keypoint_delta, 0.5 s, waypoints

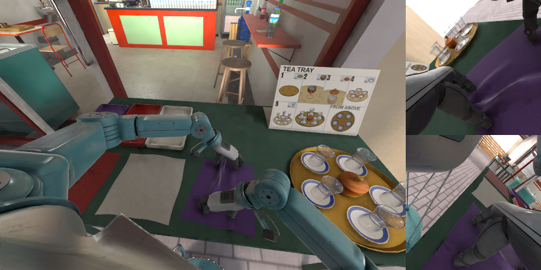R 50 520 152, -1 100 1, -99 -1 17, 75, tips 15 3 126, 21 92 128, 4 95 126. L 91 520 327, 0 100 0, -99 0 17, 66, tips 15 -9 127, 20 -87 128, 4 -92 126. Base. Head 28 46. Camera 536, 0 72 69, 100 0 0

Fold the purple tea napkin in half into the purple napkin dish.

R501503500436499510560501489t502544491i500465493m500471497 L500504500561501489441501510t503454487i500539490m500530497 B500500500
